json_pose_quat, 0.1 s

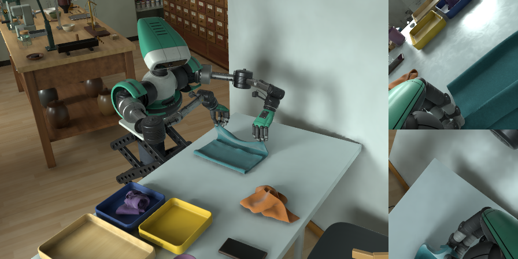R 362 104 105, 0 -1 -100, 4 100 -1, 1, tips 16 43 122, 20 60 126, 4 58 125, -13 52 122, -27 54 110. L 608 94 106, 0 0 -100, 4 100 0, 0, tips 16 -50 120, 23 -53 125, 3 -53 124, -13 -49 122, -27 -51 109. Base. Camera 1496 -1370 1075, -58 66 -47, 77 63 -6
{"right": {"position": [0.362, 0.104, 0.105], "rotation": [0.001, -0.019, -1.000, 0.004], "gripper": 0.001, "thumb": [0.016, 0.043, 0.122], "index": [0.020, 0.060, 0.126], "middle": [0.004, 0.058, 0.125], "ring": [-0.013, 0.052, 0.122], "little": [-0.027, 0.054, 0.110]}, "left": {"position": [0.608, 0.094, 0.106], "rotation": [0.001, 0.019, 1.000, -0.001], "gripper": 0.000, "thumb": [0.016, -0.050, 0.120], "index": [0.023, -0.053, 0.125], "middle": [0.003, -0.053, 0.124], "ring": [-0.013, -0.049, 0.122], "little": [-0.027, -0.051, 0.109]}, "base": [0.000, 0.000, 0.000]}

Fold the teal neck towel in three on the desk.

{"right": {"position": [0.362, 0.093, 0.104], "gripper": 0.000, "thumb": [0.019, 0.064, 0.112], "index": [0.020, 0.043, 0.119], "middle": [0.004, 0.050, 0.122], "ring": [-0.013, 0.053, 0.122]}, "left": {"position": [0.609, 0.082, 0.105], "thumb": [0.018, -0.064, 0.112], "index": [0.020, -0.040, 0.119], "middle": [0.004, -0.048, 0.122], "ring": [-0.013, -0.050, 0.122], "little": [-0.027, -0.052, 0.109]}}
